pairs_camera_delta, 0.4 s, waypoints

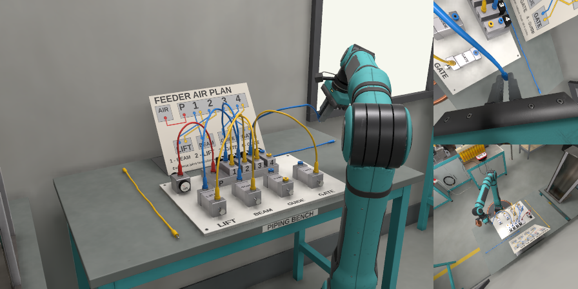R 357 -97 1409, -33 71 62, -22 -70 68, 12. Camera 623, -3 -94 -35

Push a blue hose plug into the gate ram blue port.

position x=-54 y=+37 z=-34 rotation rx=-23.7 ry=-1.8 rz=+27.3 grip=-12
